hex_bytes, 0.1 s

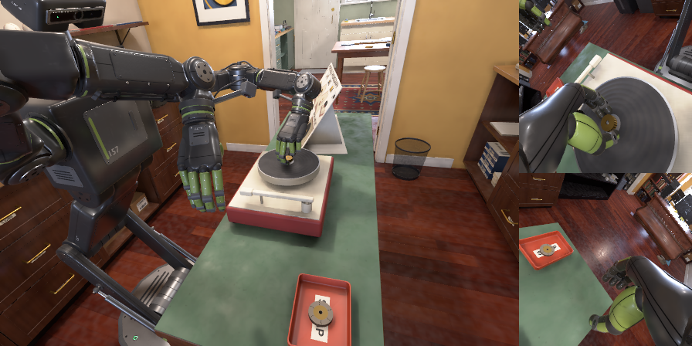R -109 304 405, 0 100 0, 11 0 -99, 59, tips 15 9 124, 21 84 125, 4 84 125, -13 84 122, -27 83 111. L 54 420 722, 1 100 -1, 58 0 81, 28, tips 19 -27 124, 23 -70 125, 6 -70 125, -10 -41 63, -21 -40 55. Base. Camera 1377, -5 55 84, 100 9 0

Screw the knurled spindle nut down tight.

8008008008008008006138008008008008008008008008008008008008008008007FC7F77FA7EC7FD7028B48077EF7F67FD8127FE800800800800800800800800800800800800
